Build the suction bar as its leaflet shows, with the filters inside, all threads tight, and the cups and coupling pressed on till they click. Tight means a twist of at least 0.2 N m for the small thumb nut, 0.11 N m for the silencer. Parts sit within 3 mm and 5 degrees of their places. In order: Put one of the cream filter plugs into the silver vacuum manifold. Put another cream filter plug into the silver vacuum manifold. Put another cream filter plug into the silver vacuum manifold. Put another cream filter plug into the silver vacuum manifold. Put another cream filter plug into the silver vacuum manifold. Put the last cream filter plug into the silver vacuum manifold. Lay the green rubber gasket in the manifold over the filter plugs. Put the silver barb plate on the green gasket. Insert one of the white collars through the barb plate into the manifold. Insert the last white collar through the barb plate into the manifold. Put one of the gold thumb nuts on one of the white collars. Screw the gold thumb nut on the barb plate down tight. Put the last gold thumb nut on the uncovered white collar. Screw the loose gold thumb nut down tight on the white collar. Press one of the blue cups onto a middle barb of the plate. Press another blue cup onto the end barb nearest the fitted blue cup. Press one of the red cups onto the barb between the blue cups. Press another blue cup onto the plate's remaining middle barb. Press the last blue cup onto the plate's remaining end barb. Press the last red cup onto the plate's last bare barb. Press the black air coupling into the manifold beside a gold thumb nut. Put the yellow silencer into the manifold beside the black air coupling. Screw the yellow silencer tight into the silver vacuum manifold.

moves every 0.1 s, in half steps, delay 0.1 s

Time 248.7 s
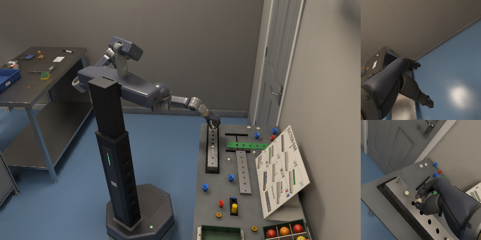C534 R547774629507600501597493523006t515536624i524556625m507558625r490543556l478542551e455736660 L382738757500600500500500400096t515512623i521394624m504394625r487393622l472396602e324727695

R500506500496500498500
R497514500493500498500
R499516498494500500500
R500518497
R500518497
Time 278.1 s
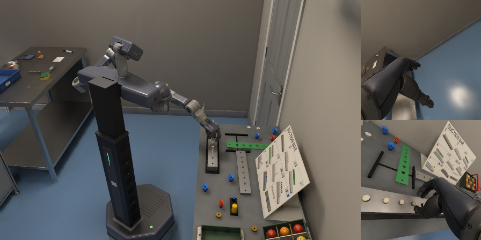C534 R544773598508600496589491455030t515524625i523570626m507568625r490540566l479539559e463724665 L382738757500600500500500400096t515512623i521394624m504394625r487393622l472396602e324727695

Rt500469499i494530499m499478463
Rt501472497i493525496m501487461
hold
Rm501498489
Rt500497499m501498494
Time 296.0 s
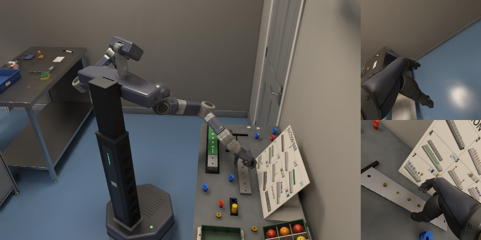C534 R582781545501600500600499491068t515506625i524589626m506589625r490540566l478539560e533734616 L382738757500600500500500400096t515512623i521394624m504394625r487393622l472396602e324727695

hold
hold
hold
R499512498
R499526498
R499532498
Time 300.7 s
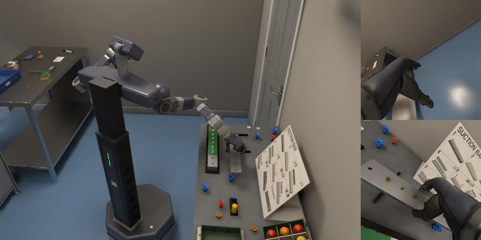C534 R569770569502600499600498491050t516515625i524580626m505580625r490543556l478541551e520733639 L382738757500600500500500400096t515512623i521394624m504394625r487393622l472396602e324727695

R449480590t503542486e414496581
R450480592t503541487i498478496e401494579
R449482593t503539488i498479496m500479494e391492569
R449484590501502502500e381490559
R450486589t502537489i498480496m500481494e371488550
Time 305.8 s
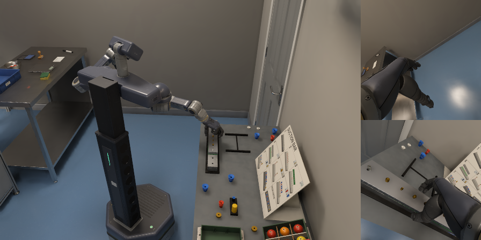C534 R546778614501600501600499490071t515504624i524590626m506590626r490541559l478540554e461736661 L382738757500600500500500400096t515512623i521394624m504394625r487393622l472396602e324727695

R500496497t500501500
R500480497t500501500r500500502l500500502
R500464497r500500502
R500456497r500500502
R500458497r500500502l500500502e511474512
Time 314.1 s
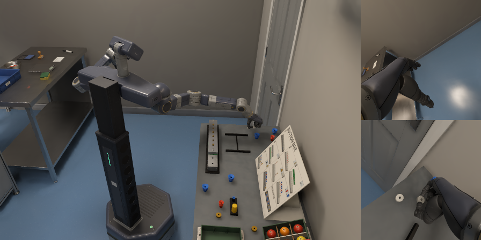C534 R612783634501600501599499516007t518531607i518562608m506543567r490540559l479540553e511730649 L382738757500600500500500400096t515512623i521394624m504394625r487393622l472396602e324727695

R421472431500514503500m500500497l500501498e456502528
R419474430500514503500m500501498r499501498e462502523
R418476428498516501500e465502520
R418476428498516501500e469500516
R418478428500514503500t499503498m500501499r500502499l500501499e478500511
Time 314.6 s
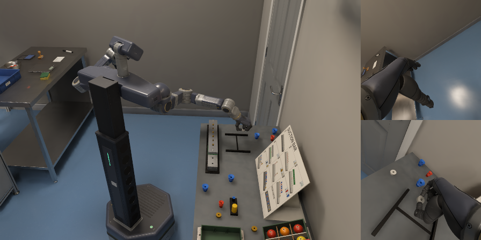C534 R590775616501600500600499502008t518531607i518562608m506544563r490542556l478541551e500730656 L382738757500600500500500400096t515512623i521394624m504394625r487393622l472396602e324727695

R420482427500514503500e483502507
R421486428500516503500e486504505
R420488427500516503500e491504502
R418490428500514500500e499504498
R418490428500514500500e505504496
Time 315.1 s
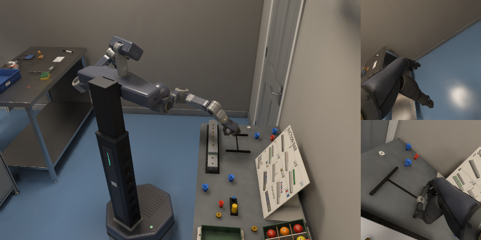C534 R568771597501600500599499488008t517531607i518562608m506545562r490543555l478542550e496731657 L382738757500600500500500400096t515512623i521394624m504394625r487393622l472396602e324727695

R420492427500516503500e515506490
R421496428500516503500e524508482
R424500431501514502500e529514482
R441508445500510500500e525514480
R461516462498508501500
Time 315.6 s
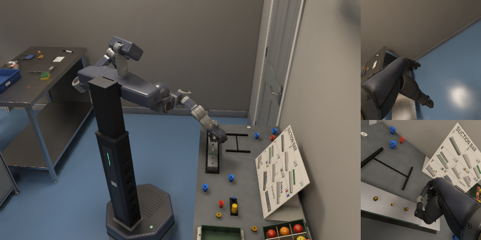C534 R546770578501600500597499474008t517531607i518562608m506545562r490543555l478542550e502734653 L382738757500600500500500400096t515512623i521394624m504394625r487393622l472396602e324727695

R480512480
R493504492
hold
hold
hold
hold
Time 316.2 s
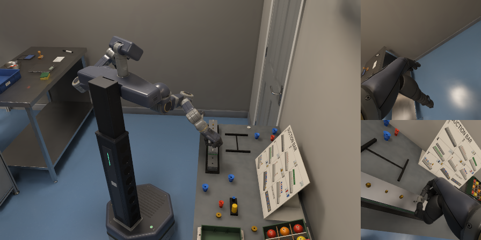C534 R542772575500600499596500472008t517531607i518562608m506545562r490543555l478542550e503736652 L382738757500600500500500400096t515512623i521394624m504394625r487393622l472396602e324727695

R502502496
hold
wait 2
R498504501
R497510503500500503500
R497514500
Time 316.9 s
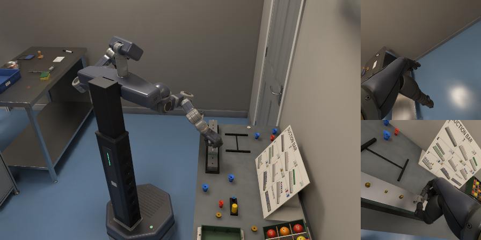C534 R542773575500600499596500472008t517531607i518562608m506545562r490543555l478542550e502736652 L382738757500600500500500400096t515512623i521394624m504394625r487393622l472396602e324727695

R499516498
R500516497
R500516497
R500518497
R500516497
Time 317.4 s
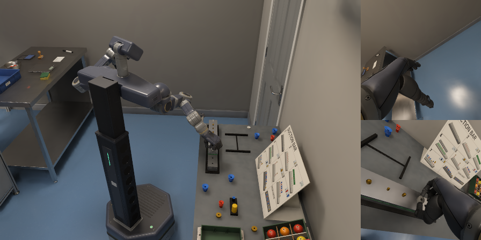C534 R542777575499600499596501472008t517531607i518562608m506545562r490543555l478542550e500738652 L382738757500600500500500400096t515512623i521394624m504394625r487393622l472396602e324727695

R502510499
hold
hold
hold
Rt500501499i500497499
Rt500500499i500499500
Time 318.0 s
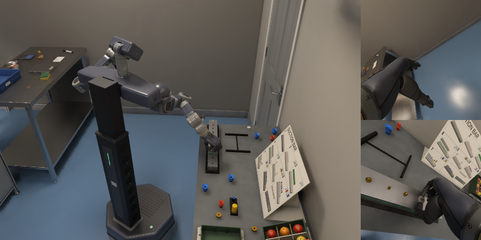C534 R542779575499600499596501472008t517531607i518562608m506545562r490543555l478542550e499739652 L382738757500600500500500400096t515512623i521394624m504394625r487393622l472396602e324727695

Rt500498500i500501500
Rt500497501i500503500
Rt500496501i500504499
Rt499493500i499507500m500499503r500499502l500499501
Rt499496500i499506500m500499506r500496504l501498505
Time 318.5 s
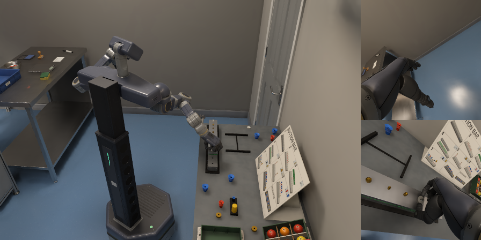C534 R542779575499600499596501472014t517527607i518566608m506545562r490543555l478542550e499739652 L382738757500600500500500400096t515512623i521394624m504394625r487393622l472396602e324727695

Rt499498499r500499505l500498504
Rm500500506r500499503l501498506
Rm500500506r500501505
R502490499t501500500m500499505l501499504
R505476503
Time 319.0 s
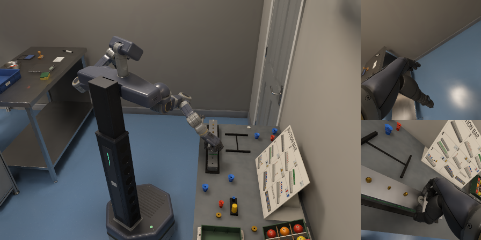C534 R542779575499600499596501472019t516523606i517571608m506544572r490541563l479539558e499738652 L382738757500600500500500400096t515512623i521394624m504394625r487393622l472396602e324727695

R515468514500498500500m500500501r500500502e501476513
R525470526e490470519
R541476544500496500500r500499501e474472525
R556484560500496500500r500499501e461476526
R566492569502494499500e460478527
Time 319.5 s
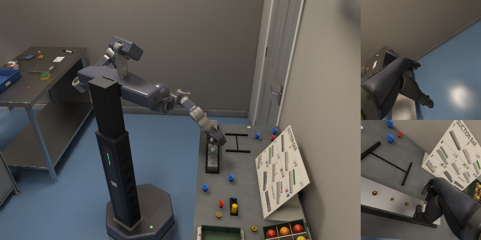C534 R550771583499600499597501474019t517523606i517571608m506544574r490541565l479539559e495731657 L382738757500600500500500400096t515512623i521394624m504394625r487393622l472396602e324727695

R570496574502494499500e468478521
R570498574500494500500e475484514
R570498574500494500500e482488510
R570502574502494499500e490492506
R570504574e498490504
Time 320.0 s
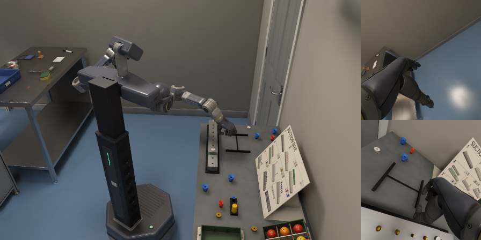C534 R569770605499600499598501479019t517523606i517571608m506544574r490540566l479539559e490727661 L382738757500600500500500400096t515512623i521394624m504394625r487393622l472396602e324727695

R569506572502496499500e506494500
R569508572500494497500e510500496
R569514572500494497500e516500494
R569516572502494499500e525500492
R569516572502494499500e530498489
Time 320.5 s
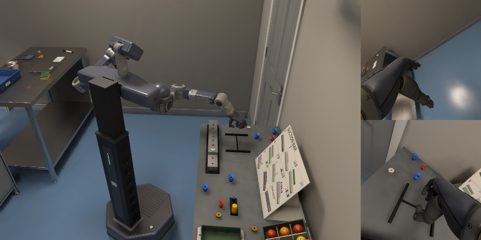C534 R588773626500600500599500484019t517523606i517571608m506544574r490540566l479539559e494726660 L382738757500600500500500400096t515512623i521394624m504394625r487393622l472396602e324727695

R569518572502494499500
R566520569502494499500
R564524566
R553528557500496500500
R538530541
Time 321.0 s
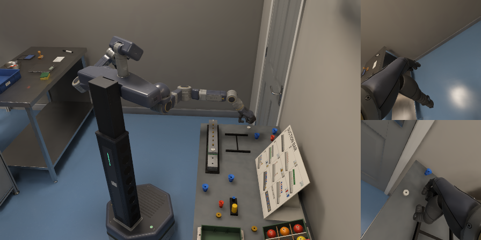C534 R607779646499600500599501489019t517523606i517571608m506544574r490540566l479539559e505727654 L382738757500600500500500400096t515512623i521394624m504394625r487393622l472396602e324727695

R521522521502498499500
R507510505
hold
hold
R499500498
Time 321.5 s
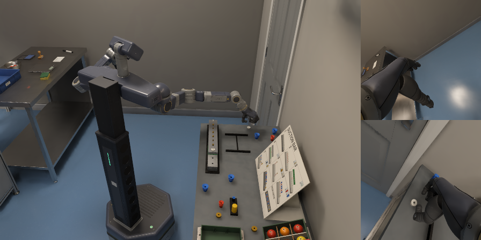C534 R611783650500600500600500490019t517523606i517571608m506544574r490540566l479539559e507729652 L382738757500600500500500400096t515512623i521394624m504394625r487393622l472396602e324727695

R500508497
R500522497e500504497
R500534497
R500542497499500498500
R500538497
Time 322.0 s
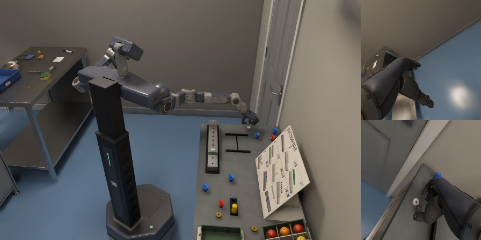C534 R611789650500600500600500490019t517523606i517571608m506544574r490540566l479539559e507731651 L382738757500600500500500400096t515512623i521394624m504394625r487393622l472396602e324727695

R500528497
R500516497
hold
hold
hold
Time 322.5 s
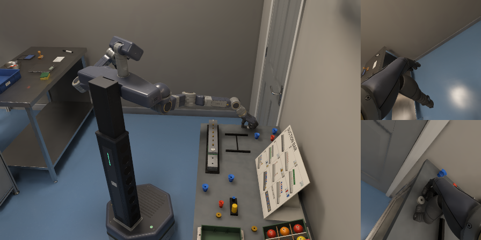C534 R611794650500600500600500490019t517523606i517571608m506544574r490540566l479539559e508734650 L382738757500600500500500400096t515512623i521394624m504394625r487393622l472396602e324727695

hold
hold
R499498498
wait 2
R497498497
hold
Rt500504500i500496500
Rt500505500i500495500
Ri500495500
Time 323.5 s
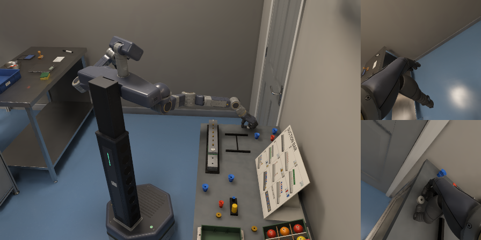C534 R611794650500600500600500490015t517526606i517568608m506544574r490540566l479539559e507734650 L382738757500600500500500400096t515512623i521394624m504394625r487393622l472396602e324727695

Ri501495500
Ri501495500
Rt501502500i501495500
Rt500503500i500495500
Rt500499499i500499499
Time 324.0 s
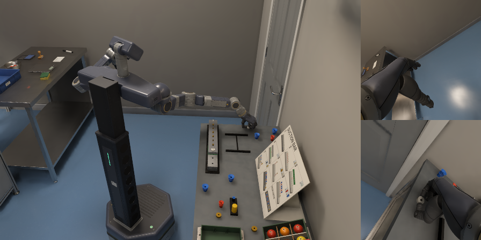C534 R611794650500600500600500490009t518529607i518561609m506544574r490540566l479539559e507734650 L382738757500600500500500400096t515512623i521394624m504394625r487393622l472396602e324727695

Rt500501499i500497498m500500499r500500499l500501499
Rt500504498i501496497m500500497r500500497l501500497
R499496498
R492482499t500504498i501495498m500500497r500500497l501500497
R480464499m500500497r500500497l501500497
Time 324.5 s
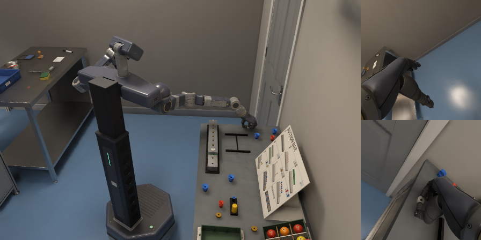C534 R610792650500600500600499490008t518530606i518562608m506544571r490540563l479539556e506733651 L382738757500600500500500400096t515512623i521394624m504394625r487393622l472396602e324727695

R453452498m500500497e455480534
R426450498t500503499m500500497r500500497l500500498
R409452500500502500500
R402456501m500500497r500501497l500501498
R398460499e407490528
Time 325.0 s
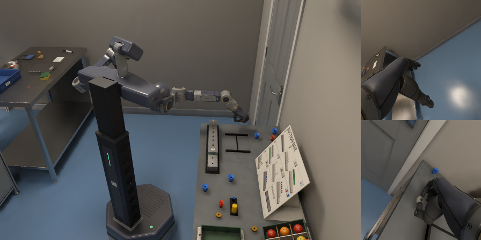C534 R591779650502600500599498490007t518531607i518562608m507544567r491540559l479539553e487730661 L382738757500600500500500400096t515512623i521394624m504394625r487393622l472396602e324727695

R398464499t499503498i501494497m500500497e405486522
R397468498m500501498r499501499l500501499e407492512
R397472498500502503500e403496505
R397476498e401496496
R401484499m500501499r500501499l500501499e404498488
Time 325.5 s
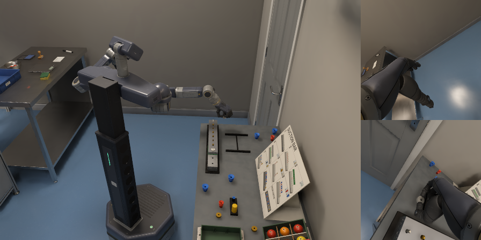C534 R562771651501600500599499489008t518531607i518562608m507545563r490541557l479541551e460728663 L382738757500600500500500400096t515512623i521394624m504394625r487393622l472396602e324727695

R421498498e422504484
R445508498498502501500e446508484
R473508497
hold
hold
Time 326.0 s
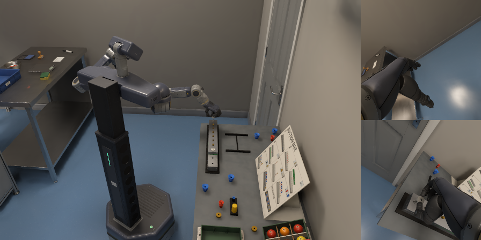C534 R549771651501600500599499488008t518531607i518562608m506546563r490542556l478542551e446729660 L382738757500600500500500400096t515512623i521394624m504394625r487393622l472396602e324727695

hold
R500506497503498503500
R502512499507500505500
R502514499
R500516497501500502500
